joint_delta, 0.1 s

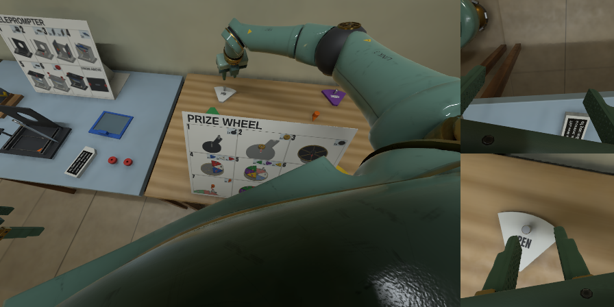R joints 82 31 -91 62 -133 71 -154, 665 -263 100, 38 -5 -92, -12 -99 1, 38. L joints 16 89 -27 112 108 -88 1, 352 470 127, 0 0 -100, 74 67 0, 110. Torso joints 354. Base. Camera 116 -25 568, 39 -17 -90, -40 -91 0

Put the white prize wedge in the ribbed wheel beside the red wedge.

R472467511444521441451500 B500500500
